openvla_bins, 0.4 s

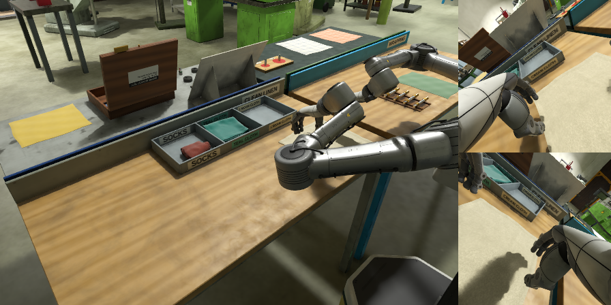R 492 -136 1373, 0 81 59, -66 -44 61, 50, tips 13 18 134, 25 84 135, 7 84 135, -11 84 132. L 304 -76 1262, 0 81 59, 67 44 -60, 50, tips 13 -18 134, 25 -84 135, 6 -84 135, -12 -84 131. Base. Camera 755, -1 -82 -58

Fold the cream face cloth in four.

128 136 134 128 128 128 122 128 128 128 128 128 128 128 128 128 128 128 128 136 151 127 128 128 128 123 128 128 128 128 128 128 128 128 128 128 128 128 128 128 128
